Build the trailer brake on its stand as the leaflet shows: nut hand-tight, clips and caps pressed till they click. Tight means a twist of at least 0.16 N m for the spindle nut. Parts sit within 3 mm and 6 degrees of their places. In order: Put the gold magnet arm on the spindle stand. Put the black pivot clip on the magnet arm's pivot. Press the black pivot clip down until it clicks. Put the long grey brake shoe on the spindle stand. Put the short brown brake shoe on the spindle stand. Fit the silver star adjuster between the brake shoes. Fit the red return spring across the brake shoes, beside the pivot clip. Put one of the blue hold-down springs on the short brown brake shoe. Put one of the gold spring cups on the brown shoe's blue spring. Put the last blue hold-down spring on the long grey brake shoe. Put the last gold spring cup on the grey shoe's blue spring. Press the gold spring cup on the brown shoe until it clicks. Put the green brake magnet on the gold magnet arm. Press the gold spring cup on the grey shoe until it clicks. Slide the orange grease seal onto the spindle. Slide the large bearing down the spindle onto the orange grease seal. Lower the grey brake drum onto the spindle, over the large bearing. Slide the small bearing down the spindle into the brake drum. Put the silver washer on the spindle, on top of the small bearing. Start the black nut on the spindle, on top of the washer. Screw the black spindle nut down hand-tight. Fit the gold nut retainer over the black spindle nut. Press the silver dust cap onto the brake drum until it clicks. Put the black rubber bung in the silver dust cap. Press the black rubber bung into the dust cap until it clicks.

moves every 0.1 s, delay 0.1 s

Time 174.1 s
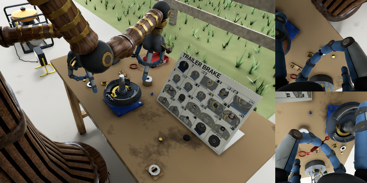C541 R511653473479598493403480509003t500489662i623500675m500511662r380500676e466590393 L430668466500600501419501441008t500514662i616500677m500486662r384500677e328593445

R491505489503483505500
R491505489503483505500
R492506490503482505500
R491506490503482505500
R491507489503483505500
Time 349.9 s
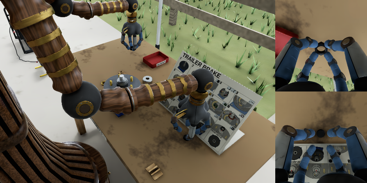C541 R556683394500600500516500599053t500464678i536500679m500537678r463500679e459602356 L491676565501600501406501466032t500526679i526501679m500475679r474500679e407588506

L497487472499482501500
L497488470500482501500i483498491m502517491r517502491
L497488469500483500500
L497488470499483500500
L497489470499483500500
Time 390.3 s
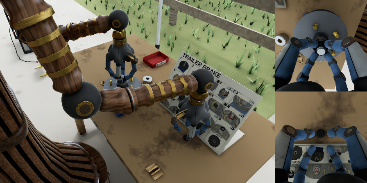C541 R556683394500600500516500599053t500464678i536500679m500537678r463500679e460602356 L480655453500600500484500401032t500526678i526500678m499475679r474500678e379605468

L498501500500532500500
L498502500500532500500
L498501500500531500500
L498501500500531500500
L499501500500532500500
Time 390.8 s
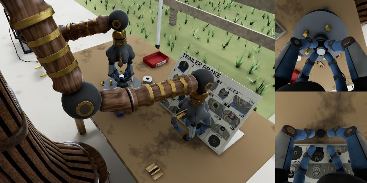C541 R556683394500600500516500599053t500464678i536500679m500537678r463500679e460602356 L480655453500600500430500429032t500526678i526500678m500475679r474500678e379605468

L498501500500532500500
L498502500500532500500
L498501501500532500500
L498501501500532500500i481498490r520503490
L499501500500532500500
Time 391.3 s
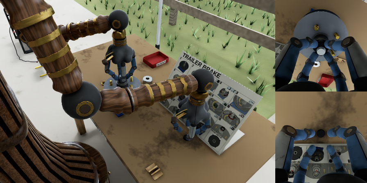C541 R556683394500600500516500599053t500464678i536500679m500537678r463500679e460602356 L480655453500600500402500482032t500526678i526500678m500475679r475499678e379605468

L498501500500532500500
L498502501500532500500
L498501501500531500500
L498501500500531501500
L499501501500532501500
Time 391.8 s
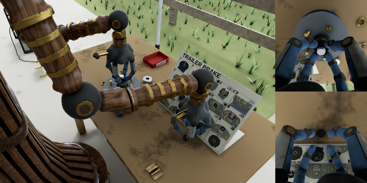C541 R556683393500600500516500599053t500464678i536500679m500537678r463500679e460602356 L480655453500600500409500542032t500526678i526500678m499474679r474500678e379605469

L499501501500532500500
L498501501500532499500
L498501501500532500500
L499501501500532500500
L499502501500532500500
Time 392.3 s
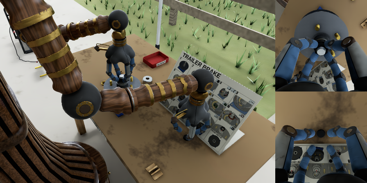C541 R556683393500600500516500599053t500464678i536500679m500537678r463500679e460602356 L480655453500600500451500587032t500526678i525500678m499475679r474500678e379605469

L499501501500532500500
L499501501501531500500
L499501501501531500500
L499501501500530500500
L499501501500529500500m503521489
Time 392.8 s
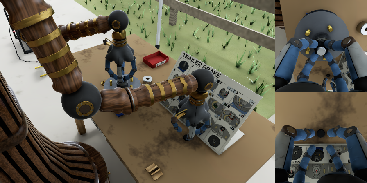C541 R556683394500600500516500599053t500464678i536500679m500537678r463500679e460602356 L480655453500600501510499600032t500526678i526500678m499475679r474500678e379605470

L499501501500528500500
L499501501500528500500
L499501500500528500500
L499501500500528500500
L499501501500528499500
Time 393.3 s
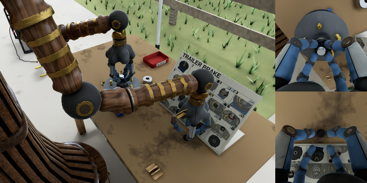C541 R556683394500600500516500599053t500464678i536500679m500537678r463500679e460602356 L480655453500600500560500580032t500526678i526500678m499475679r474500678e379605470

L499501501500528499500
L499501500500528500500
L499501500501528500500
L499501500500528500500
L499501500500525500500
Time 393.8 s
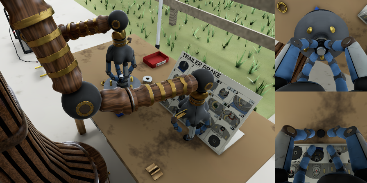C541 R556683394500600500516500599053t500464678i536500679m500537678r463500679e460602356 L480655453500600500593500537032t500526678i526500678m499475679r474500678e379605470

L499501500500514500500
hold
Lt499490496i485499492m503517491r516502492
Lt499491496i486499493
Lt500494497i490499495m502512495r511502495
Lt500498499i497500499m500503499r503500499
L499500500t500500499i501500500m500499500r499500500
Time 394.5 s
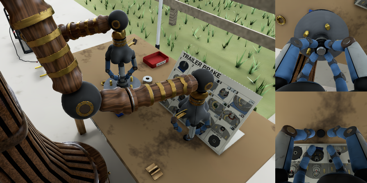C541 R556683394500600500516500599053t500464678i536500679m500537678r463500679e460602356 L480655453500600500599500515034t500527678i527500678m499474679r473500679e379605471

Lt500501500m500499500r499500500
L499500500500494499500t500502500i502500500m500498500r498500500
L498500500500476499500t500502500i502500500
L498500500500460500500t500507500i507500500m500492499r492501500
L499500500500453500500t500507500i509499499m501491499r491501499
L499501500500452500500i507499500m501493500
